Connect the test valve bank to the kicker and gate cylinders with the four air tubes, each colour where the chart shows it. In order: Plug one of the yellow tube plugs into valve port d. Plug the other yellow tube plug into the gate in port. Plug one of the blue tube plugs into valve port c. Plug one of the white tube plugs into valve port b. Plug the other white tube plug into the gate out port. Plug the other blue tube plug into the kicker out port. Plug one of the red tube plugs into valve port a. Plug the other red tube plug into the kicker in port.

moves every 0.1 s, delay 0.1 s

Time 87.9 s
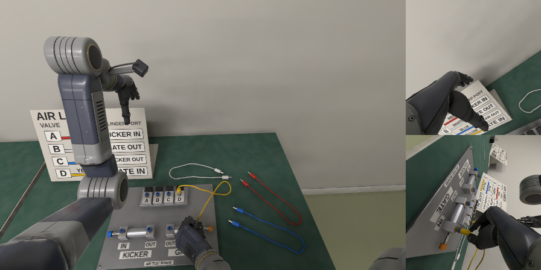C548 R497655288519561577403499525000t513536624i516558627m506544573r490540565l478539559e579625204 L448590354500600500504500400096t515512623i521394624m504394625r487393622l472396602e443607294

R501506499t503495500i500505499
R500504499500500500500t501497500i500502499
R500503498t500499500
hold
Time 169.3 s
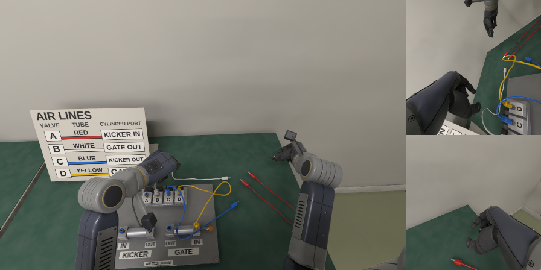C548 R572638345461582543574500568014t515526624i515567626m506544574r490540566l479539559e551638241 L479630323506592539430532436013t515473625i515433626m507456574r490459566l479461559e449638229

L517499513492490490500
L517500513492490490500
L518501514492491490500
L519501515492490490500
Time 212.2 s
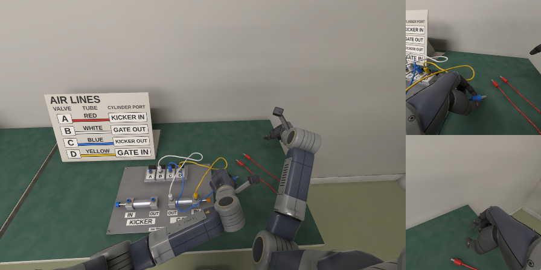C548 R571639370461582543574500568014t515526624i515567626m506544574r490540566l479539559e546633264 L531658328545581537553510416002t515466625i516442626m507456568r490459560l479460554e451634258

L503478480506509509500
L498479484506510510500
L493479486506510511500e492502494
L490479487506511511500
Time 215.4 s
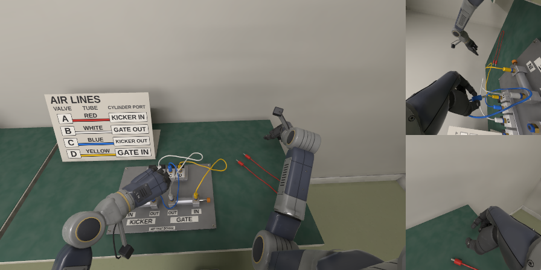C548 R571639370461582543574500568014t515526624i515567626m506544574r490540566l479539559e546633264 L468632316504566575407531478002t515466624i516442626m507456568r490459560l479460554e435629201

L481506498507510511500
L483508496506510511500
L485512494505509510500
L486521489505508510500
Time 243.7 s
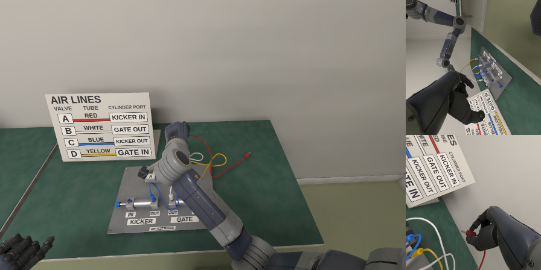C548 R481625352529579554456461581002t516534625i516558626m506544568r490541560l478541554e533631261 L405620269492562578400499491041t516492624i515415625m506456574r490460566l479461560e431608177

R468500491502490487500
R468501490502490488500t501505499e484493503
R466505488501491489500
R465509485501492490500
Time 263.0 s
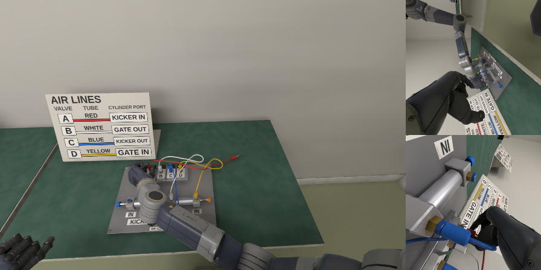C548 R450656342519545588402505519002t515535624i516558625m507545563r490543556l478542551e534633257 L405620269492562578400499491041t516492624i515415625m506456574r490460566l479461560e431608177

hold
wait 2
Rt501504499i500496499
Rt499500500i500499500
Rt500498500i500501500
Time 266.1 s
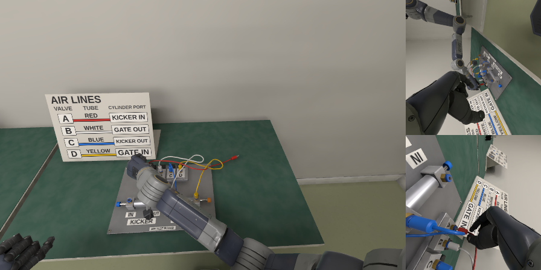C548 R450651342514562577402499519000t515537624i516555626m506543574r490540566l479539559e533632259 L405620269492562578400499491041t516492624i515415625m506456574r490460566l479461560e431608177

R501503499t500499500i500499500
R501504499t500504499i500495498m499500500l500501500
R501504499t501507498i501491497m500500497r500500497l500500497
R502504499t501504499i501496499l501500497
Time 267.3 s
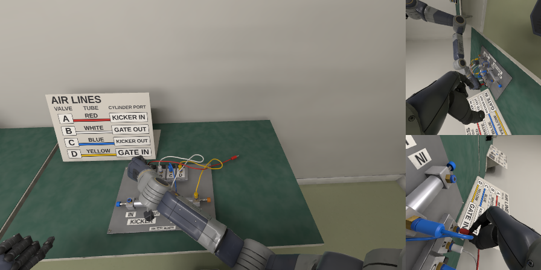C548 R449653342514561578402498518000t513538624i516555626m506544569r490541562l479540556e534632259 L405620269492562578400499491041t516492624i515415625m506456574r490460566l479461560e431608178

R503511500t502501500i500497499m500500501l500500501
R503510500r500500501
R503510500m500500502
R503512500r500499502l500499501
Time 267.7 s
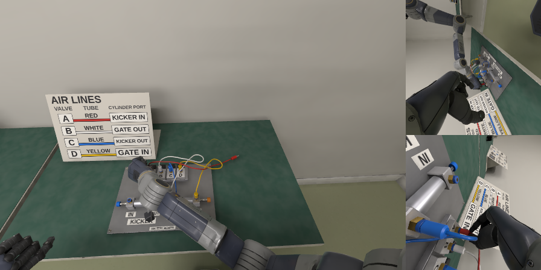C548 R449654342513561578402498518000t512537624i516555626m506544570r490541563l479540557e534632259 L405620269492562578400499491041t516492624i515415625m506456574r490460566l479461560e431608178

R504513500t503501500
R504513500i500497500m500500501
R504513501l501500501
R503511501
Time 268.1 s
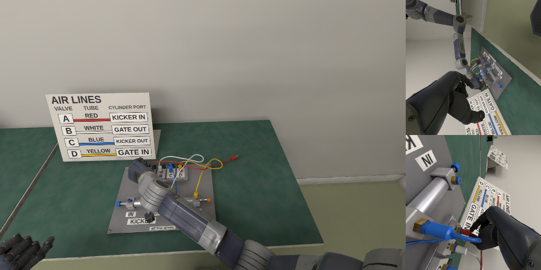C548 R449656342514561578402499518000t508536624i516558627m506544572r490540564l478539558e534633259 L405620269492562578400499491041t516492624i515415625m506456574r490460566l479461560e431608178

R504511501t508504500i501494498m500500501
R504512502r500500501
R504513502
R504513501
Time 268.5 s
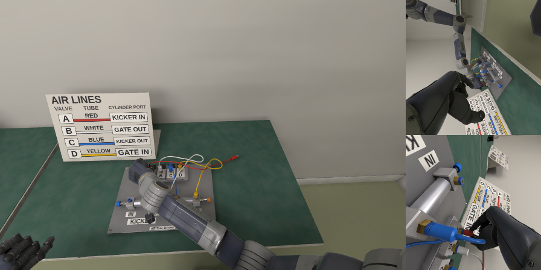C548 R449658342514561578402499518002t508534625i516558627m506544573r491540565l479539558e534633259 L405620269492562578400499491041t516492624i515415625m506456574r490460566l479461560e431608178

R502506501
Rt503505499
hold
R502502499
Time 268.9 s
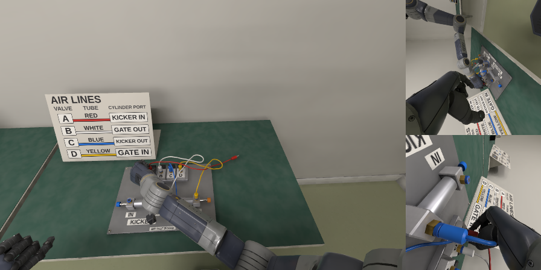C548 R450660342514561578402499518002t513534625i516558627m506544573r491540565l479539558e534633258 L405620269492562578400499491041t516492624i515415625m506456574r490460566l479461560e431608177

hold
Rt503509498i502489497
R502501499t503514496i502485495m500500498r499501498l500500498
R502500499t504519494i504480493m500500497r500500497
R502499499m500500497l500500497
R502499499i503479493m500500497r500500497
R502499498m500500497r500500497l501501498
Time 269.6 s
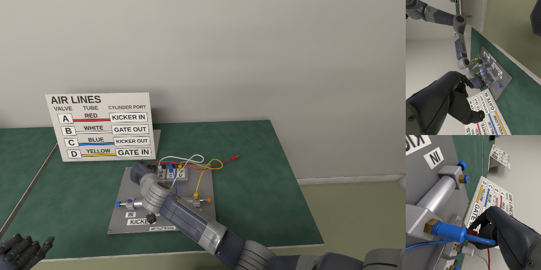C548 R450660342514561578402499519001t514535625i518558627m506544570r490540562l479539555e535633258 L405620269492562578400499491041t516492624i515415625m506456574r490460566l479461560e431608177

R502498498m500500497l501501498
R502497499t503518494i503479492m500500497r500500497l500501498
R502496499
Rt503519494m500500497r500501498l500500498
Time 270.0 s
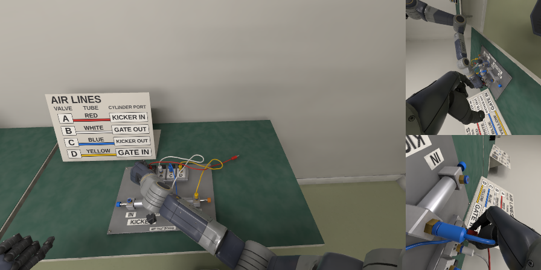C548 R450660342514562577402500518001t514535625i516558627m506544566r491540558l479540553e535633258 L405620269492562578400499491041t516492624i515415625m506456574r490460566l479461560e432608177

R502496499
hold
R501496499m500501498r499501499l500501499
hold
hold
Rr500501499
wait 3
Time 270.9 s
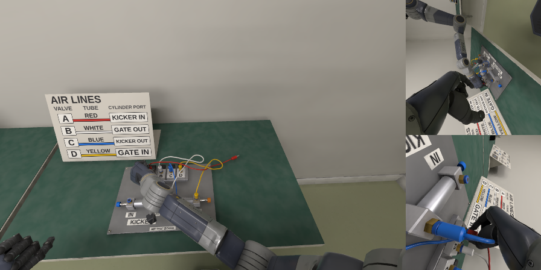C548 R450660341514562577402500519001t514536625i516558627m506545562r490542556l478541551e535633258 L405620269492562578400499491041t516492624i515415625m506456574r490460566l479461560e432608177

hold
R501495499
R501494499
hold
R501493499
R501492499
hold
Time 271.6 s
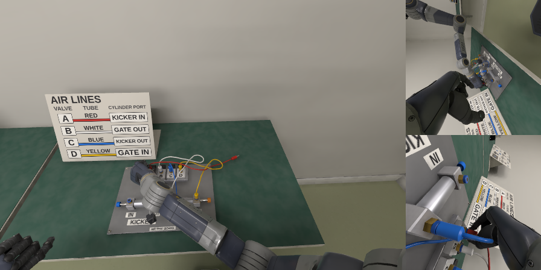C548 R451659341515562577402500519001t515536625i516558627m506545562r490542556l478541551e535633258 L405620269492562578400499491041t516492624i515415625m506456574r490460566l479461560e432608177

R501492499
hold
hold
R500492499
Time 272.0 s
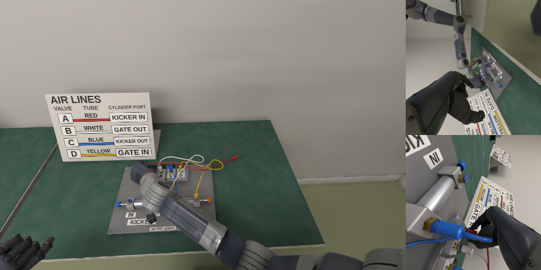C548 R451659341515562577402500519001t516536625i516558627m506545562r490542556l478541551e535633258 L405620269492562578400499491041t516492624i515415625m506456574r490460566l479461560e432608177

hold
Rt500513496i502483495
R500493499t500505499i501494499
R500495498t500499500i500501500
R500495498t499498500i500502500
R500495496t499497500i499504500
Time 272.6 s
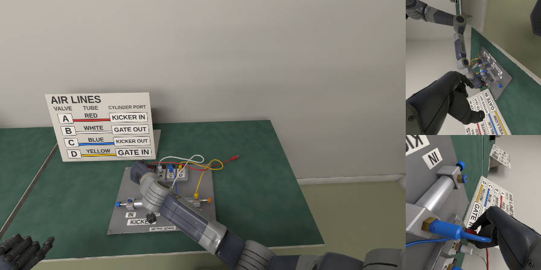C548 R450658341514562577402500519003t516534626i516559627m506545562r490542556l478541551e535633258 L405620269492562578400499491041t516492624i515415625m506456574r490460566l479461560e432608177

R499494490t500497499i499508500
R499493484t500490499i499513498m500499505r500500503l500500503
R499491483500501501500t499494499m500499504r500499504l500499503
R498489486499502502500i499507498m500499508r500500505l501498506
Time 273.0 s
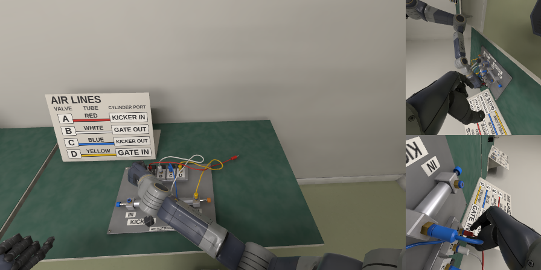C548 R449656337514562577402499519013t516527625i515566627m506544565r490542558l478541552e535633256 L405620269492562578400499491041t516492624i515415625m506456574r490460566l479461560e431608177

R498486488499504504500t500501500i500499499m500500505r500499504l500499503
R499485489499506506500t500501500r500500503l500500503
R500484491498507507500m500500502r500500502l500500502
R500483491498507507500i500498500m500500502r500500502
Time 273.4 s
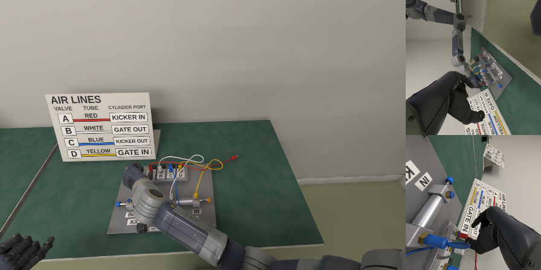C548 R448650332515564575404493525015t515526625i515569626m506544571r490541563l478540557e535633255 L405620269492562578400499491041t516492624i515415625m506456574r490460566l479461560e431608177

R499480493498507507500m500500502l500500502
R500479493498507507500m500500502r500499501l500500501
R503480491499507506500m500500502r500499501
R507480487499507506500r500499502l501499501
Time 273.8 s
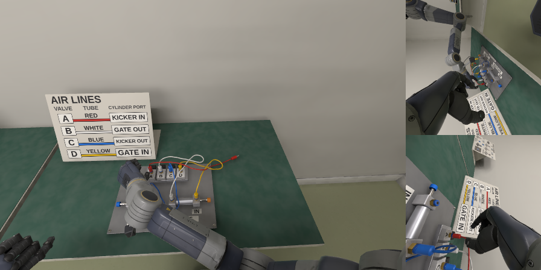C548 R448642329516568572408484536014t515527625i515567626m506544573r490541565l478540559e533633254 L405620269492562578400499491041t516492624i515415625m506456574r490460566l479461560e431608177

R512474481498509509500
R516467478497511511500
R519468478497512511500
R521473481497512511500
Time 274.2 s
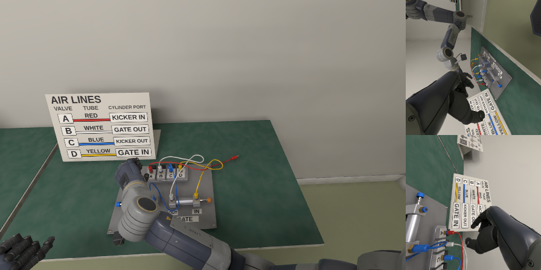C548 R453630321515572567417472549014t515527625i515567626m507544574r490540566l479539560e534634251 L405620269492562578400499491041t516492624i515415625m506456574r490460566l479461560e431608177

R523481487497512512500
R525488492497512512500
R528492494497512511500
R531493496497512511500
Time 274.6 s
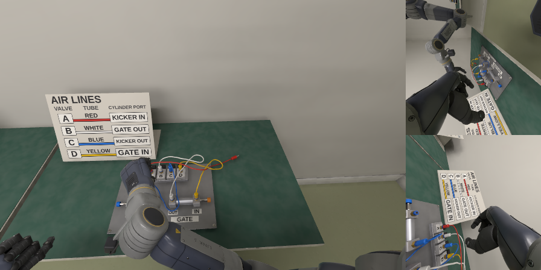C548 R463623316513578561433461564014t515527625i515567626m507544574r490540566l479539560e538635248 L405620269492562578400499491041t516492624i515415625m506456574r490460566l479461560e431608178

R534494497497512512500
R537494498497512512500
R539495499497513511500
R541496500497513511500
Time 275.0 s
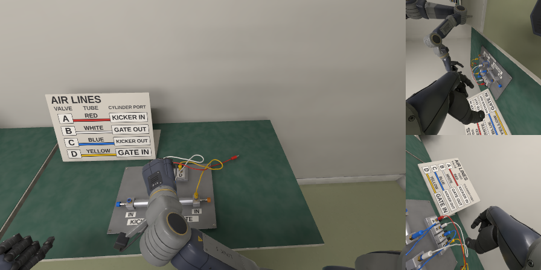C548 R478620314509583556454454576014t515527625i515567626m507544574r490540566l479539560e546637244 L405620269492562578400499491041t516492624i515415625m506456574r490460566l479461560e431608178

R543497501497512511500
R545497501497512511500
R546497502498512512500
R546497503498512512500
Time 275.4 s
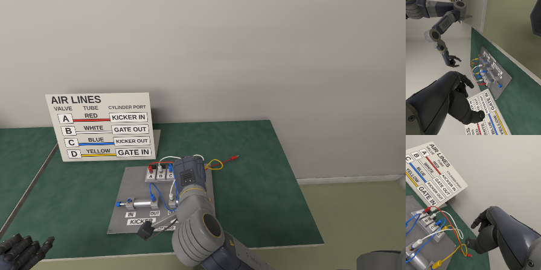C548 R496619314504586551477451584014t515527625i515567626m507544574r490540566l479539560e557638238 L405620269492562578400499491041t516492624i515415625m506456574r490460566l479461560e431608178

R546498504497512511500
R545498504497512511500
R545499505497512512500
R544500506497512512500
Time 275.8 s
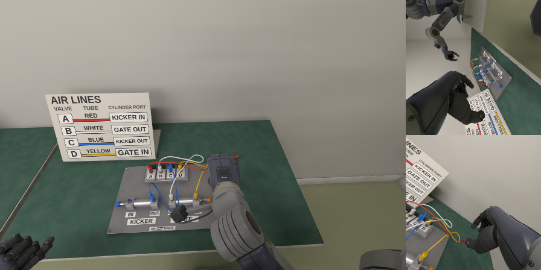C548 R516618316497588547501453588014t515527625i515567626m506544574r490540566l479539560e565637230 L405620269492562578400499491041t516492624i515415625m506456574r490460566l479461560e431608178

R544500507497512511500
R545500506497512511500e509495483
R545501506497512512500
R545502506498512512500
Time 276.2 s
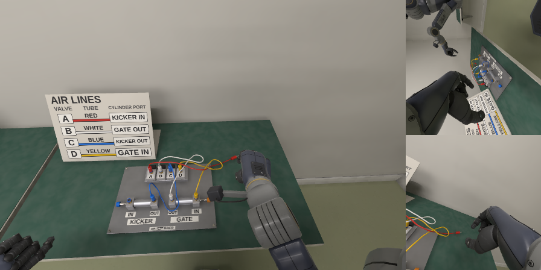C548 R535619319489589544525460588014t515527625i515567626m507544574r490540566l479539560e569635223 L405621269492562578400499491041t516492624i515415625m506456574r490460566l479461560e431608178

R547502507498512512500
R548502508497512511500
R549503508497512511500
R549503509497512512500
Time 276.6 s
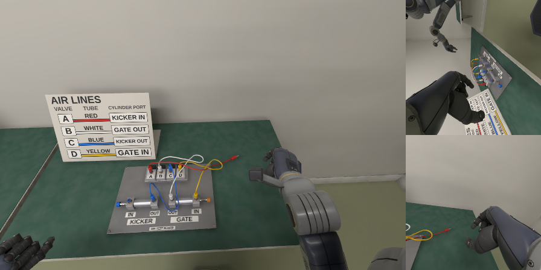C548 R555620322481588543547470583014t515527625i515567626m506544574r490540566l479539560e563635220 L405621269492562578400499491041t516492624i515415625m506456574r490460566l479461560e431608178

R549503510497512512500
R550503511497512511500
R551504511497512511500
R550504511497511512500
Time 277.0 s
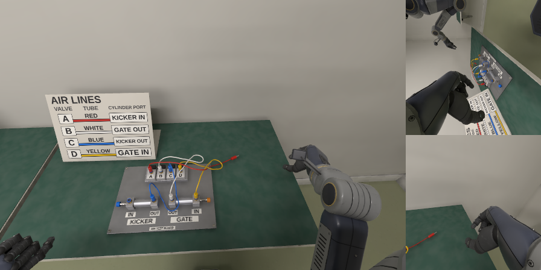C548 R577621326473586544566483574014t515527625i515567626m507544574r490540566l479539560e551638237 L405621269492562578400499491041t516492624i515415625m506456574r490460566l479461560e431608178

R546505510498511511500e484496558
R541505509498510508500
R531503507498507506500
R521501504499505504500
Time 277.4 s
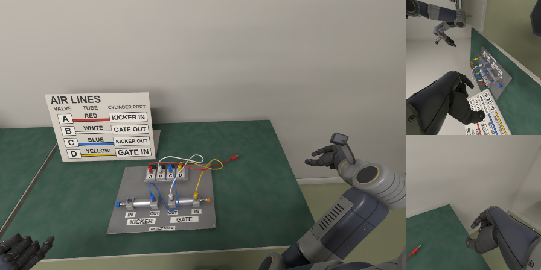C548 R595623331466582545577497563014t515527625i515567626m507544574r490540566l479539560e547635259 L405620269492562578400499491041t516492624i515415625m506456574r490460566l479461560e431608177

R511501501499503502500
hold
hold
hold
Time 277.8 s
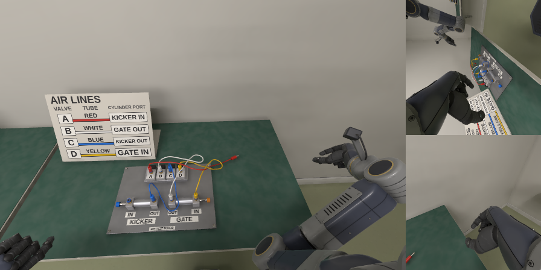C548 R599623332465582546579500561014t515527625i515567626m507544574r490540566l479539560e547634262 L405620269492562578400499491041t516492624i515415625m506456574r490460566l479461560e431608177

hold
L508499504499498498500t500495500i500505500
L518498510497495496500t500487500i500513500
L527497518496492493500
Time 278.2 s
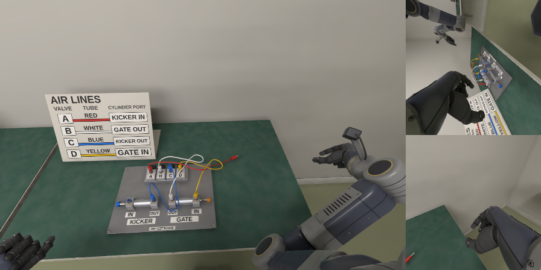C548 R599623332465582546579500561014t515527625i515567626m507544574r490540566l479539560e548634262 L407620271492563577401501489037t515489624i515418625m506456574r490460566l479461560e432609178

L533496523495490491500t500490500i500512500
L536495524494489490500t500492500i500505500
L536496524494489490500t500499500i500504500e502503503
L536497525495489490500t500497500
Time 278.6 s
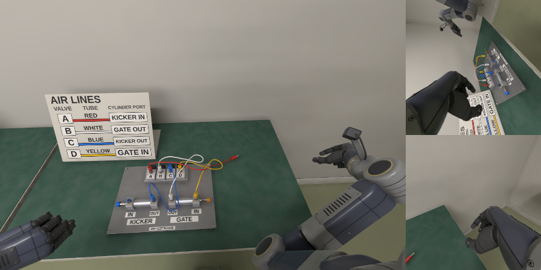C548 R599623332465582546579500561014t515527625i515567626m507544574r490540566l479539560e547634262 L421619280490571570404512473018t515476624i515431625m506456574r490460566l479461560e434611179

L535497525495490490500t500499500i500502500
L535498524494490490500t500493499i500507499m500500499r500500499l500500499
L535498524494489490500t500498500i500502500m500500501r500499500l500499500
L534499525495489490500t500494499i500506499m500500499r500500499l500500499
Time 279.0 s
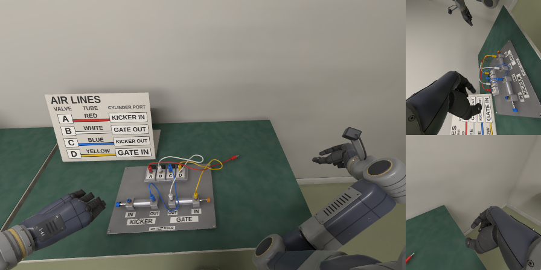C548 R599623332465582546579500561014t515527625i515567626m507544574r490540566l479539560e547634262 L436619291490578561413523457012t515473624i516435625m506456574r490460565l479461559e430615184

L534500525495489490500t499501500i499497500m500500501r500500501l500500501
L534499525495489489500
L533499524495489489500
L532500525494489490500
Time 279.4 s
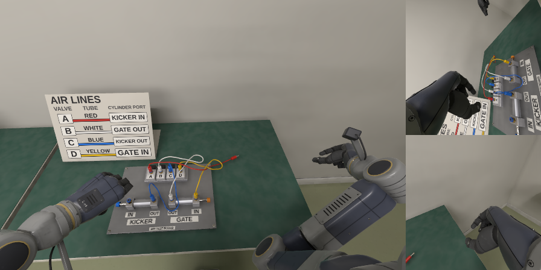C548 R599623332465582546579500561014t515527625i515567626m507544574r490540566l479539560e547634262 L451619302493584553426531441013t515473624i515434625m506456574r490460566l479461560e428626200

L533500525494489490500
L534500525494489490500
L533501524494489490500
R500499499 L532502524494489490500
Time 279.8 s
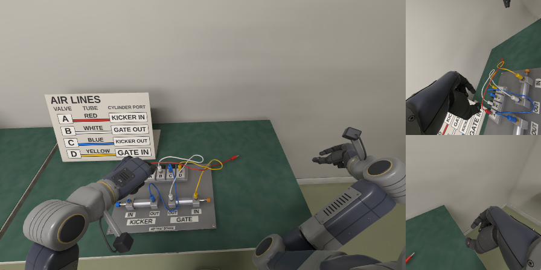C548 R599624331465582546579500561014t515527625i515567626m507544574r490540566l479539560e547634261 L466619313499590544442535427013t515473624i515433625m506456575r490460566l479461560e440636221

L532503524495489491500
L532503525495490491500
L532503525495490490500
L531503524495489490500
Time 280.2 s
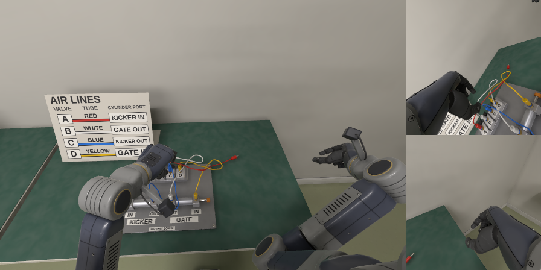C548 R599623331465582546579500561014t515527625i515567626m507544574r490540566l479539560e547634261 L481621324506593536460535416013t515473624i515433625m506456575r490460566l479461560e454638234

L531504523494489490500
L530504523494489490500e533494517
L530504524495489490500
L531505524495489490500
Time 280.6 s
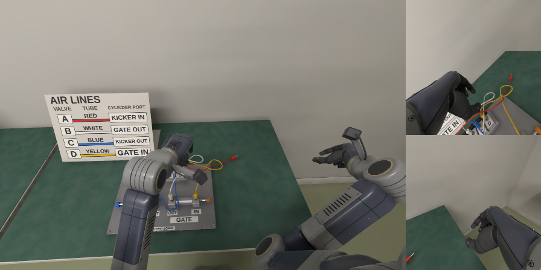C548 R599623331465582546579500561014t515527625i515567626m507544574r490540566l479539560e547634261 L495623335514595529480531407013t515473624i515433625m506456575r490460566l479461560e468635242

L531507524495490490500
L533509526495490490500
L536511528495489490500
L538513528494489490500
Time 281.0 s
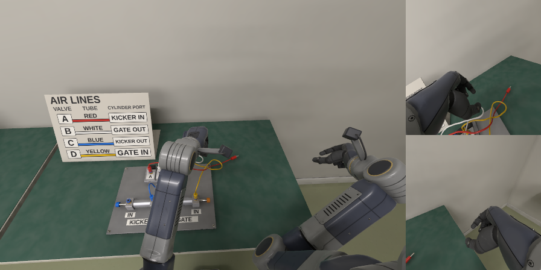C548 R599623331465582546579500561014t515527625i515567626m507544574r490540566l479539560e547634261 L510627346524594523499524403013t515473624i515433625m506456575r490460566l479461560e480630248

L539515528494489490500
L537517528495489490500e526480515
L534520526495489490500
L529522523495489490500
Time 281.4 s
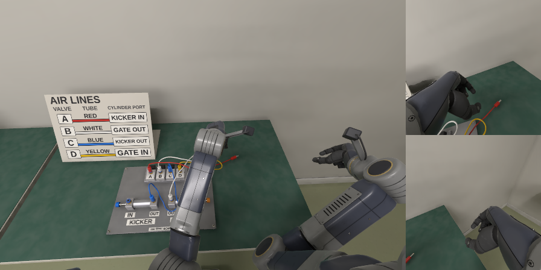C548 R599624331465582546579500561014t515527625i515567626m507544574r490540566l479539560e547634261 L527634358535592519518514403013t515473624i515433625m506456575r490460566l479461560e491621255

L522524519495489490500
L514526513495489490500
L508528507495490491500
L502532502496492493500
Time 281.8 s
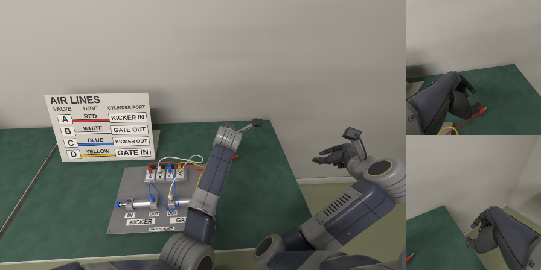C548 R599624331465582546579500561014t515527625i515567626m507544574r490540566l479539560e547634261 L537645366545588518535502406013t515473624i515433625m506456575r490460566l479461560e494617260

L498537499498495495500
L496539497499496496500
L496536498499497497500
L496529498499498498500
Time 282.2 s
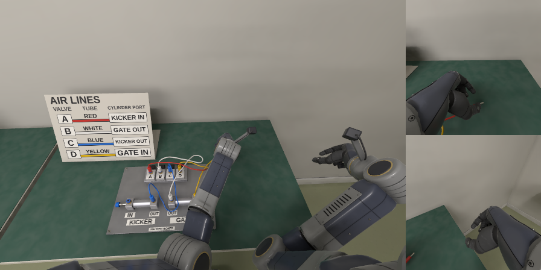C548 R599624331465582546579500561014t515527625i515567626m507544574r490540566l479539560e547634261 L537661366549585518542495409013t515473624i515433625m506456575r490460566l478461560e491619259

L497520498499498499500
L498510498
hold
hold
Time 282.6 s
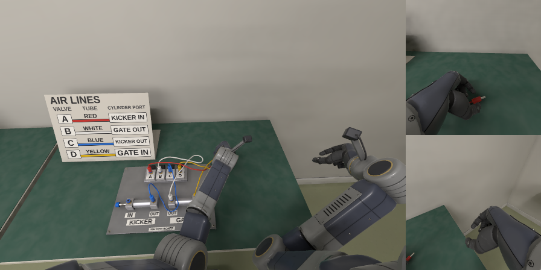C548 R599624331465582546579500561014t515527625i515567626m507544574r490540566l479539560e547634261 L536668366550585518544494410013t515473624i515433625m506456575r490460566l479461560e490620260

hold
hold
hold
L498499499
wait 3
L499500499501500499500
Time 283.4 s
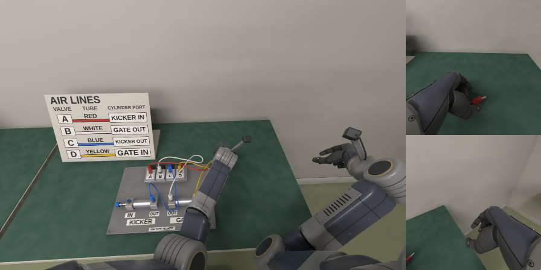C548 R599624331465582546579500561014t515527625i515567626m507544574r490540566l479539560e547634261 L536668366550585518544494410013t515473624i515433625m506456575r490460566l479461560e490620260

L499502499503499499500
L499503499505498499500
L500504498505498499500
L500504498504498499500
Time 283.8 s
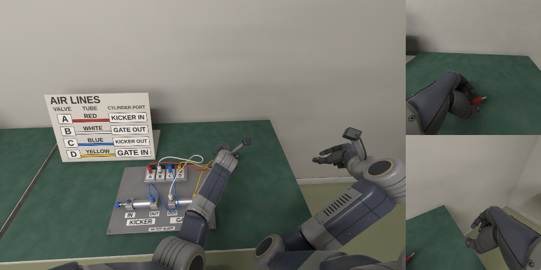C548 R599624331465582546579500561014t515527625i515567626m507544574r490540566l479539560e547634261 L536670366551583524545498411013t515473624i515433625m506456575r490460566l479461560e489621258

L500504499503499499500
L500503499
L499503499
L498502499
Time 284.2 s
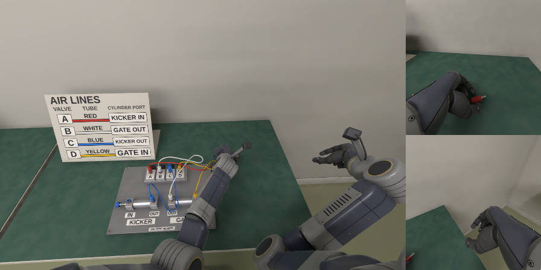C548 R599624331465582546579500561014t515527625i515567626m507544574r490540566l479539560e547634261 L537672366551582527546500411013t515473624i515433625m506456575r490460566l479461560e488622258

L499502499
hold
L499500499
L499500499
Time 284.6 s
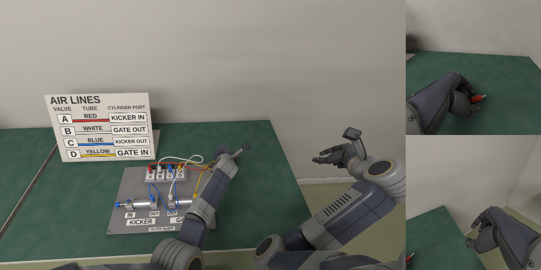C548 R599624331465582546579500561014t515527625i515567626m507544574r490540566l479539560e547634261 L536673366551582527546500411013t515473624i515433625m506456575r490460566l479461560e488622258

L499501499
hold
L499500499
L499501499t500501501
hold
L499499499
hold
Lt500501500
